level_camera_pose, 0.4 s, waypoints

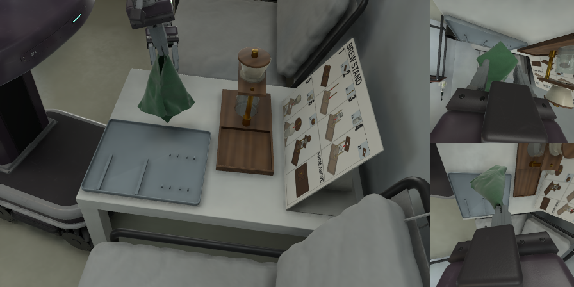R -89 530 772, 24 97 -2, 97 -23 12, 2. L -103 718 946, 16 51 -85, 98 0 19, 55. Base. Camera 844, 5 74 67, 100 -6 0
R478632443524597498597477512002 L474679486516551415598500519055 B500500500

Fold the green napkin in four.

R478632443524597498597477512000 L474679486516550415598500519057
